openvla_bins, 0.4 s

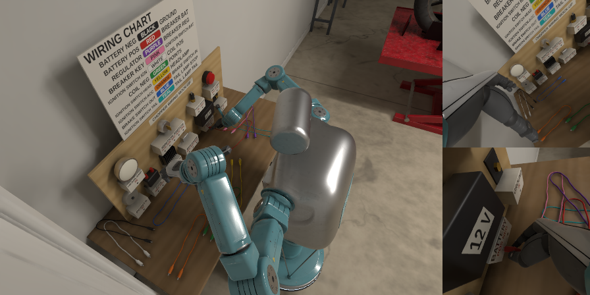R -50 -109 1457, -76 42 49, 44 -21 87, 0, tips 14 39 123, 16 58 125, 6 45 64. L -105 109 748, 6 62 78, 87 35 -35, 96, tips 15 12 123, 21 -106 124, 4 -106 125. Base. Camera 1927, -6 -62 -78

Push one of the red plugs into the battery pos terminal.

128 128 128 128 128 128 0 126 129 128 128 128 128 128 128 127 128 128 128 128 128 128 255 128 128 128 128 128 128 128 128 128 128 128 128
